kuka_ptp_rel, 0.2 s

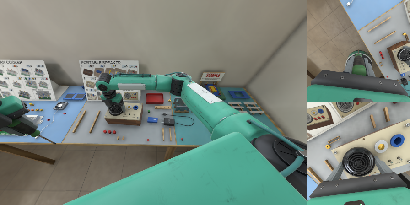R joints 76 8 -83 82 75 -92 -72, 594 60 89, 0 0 -100, -58 -82 0, 96. L joints 91 71 -74 126 98 -104 82, 446 344 272, 3 2 -100, 45 -89 -1, 29. Torso joints 627. Base. Head -20 49. Camera 129 -24 613, 62 -23 -75, -34 -94 0

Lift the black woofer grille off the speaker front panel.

R: PTP_REL {A1 0.09, A2 0.05, A3 0.09, A4 0.22, A5 0.08, A6 -0.16, A7 0.15}
R: GRIP(92.0)
L: GRIP(0.0)
